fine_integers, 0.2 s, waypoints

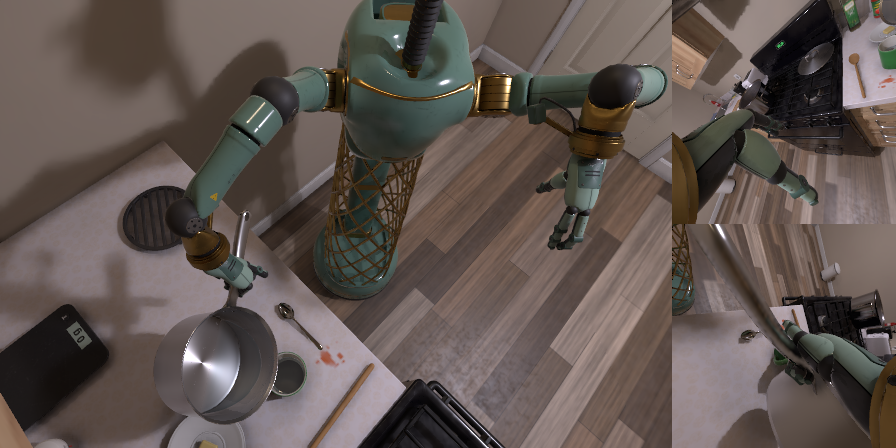R 464 -335 194, 10 -36 -93, 39 87 -29, 0, tips 52 83 65, 17 28 56, 3 33 58. L 384 191 354, 0 0 -100, -100 0 0, 81, tips 13 10 103, 18 -89 104, 3 -89 105. Camera 662 -174 875, -44 4 -90, 0 100 5
46380,-33512,19390,5571,28731,-5004,0,5217,8269,6529,1671,2758,5620,309,3293,5817,38443,19065,35385,-22223,22205,55,8060,1270,1027,10333,1783,-8898,10428,347,-8946,10526

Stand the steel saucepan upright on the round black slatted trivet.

46530,-33553,19701,5575,28411,-5017,0,5341,8159,6595,1854,3126,5128,467,3408,5243,38389,19068,35402,-22223,22212,18,8060,1269,1027,10333,1784,-8897,10428,347,-8946,10527
